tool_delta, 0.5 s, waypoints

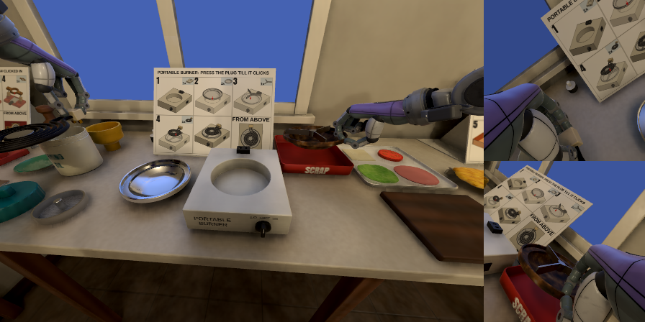R 258 186 376, -19 95 26, -43 -32 85, 0, tips 16 39 105, 19 52 108, 7 45 62, -10 42 56. L -402 105 384, -1 99 -14, -6 -14 -99, 19, tips 15 -30 124, 23 -64 125, 6 -64 124, -10 -43 56. Base. Head 3 33. Camera 296, 0 54 84, 100 0 0

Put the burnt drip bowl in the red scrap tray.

R454522558499499501501t505517490i504482486m500499500r500500500 L501500499500500500486t502478492i499511497m499510496r500500500 B500500500
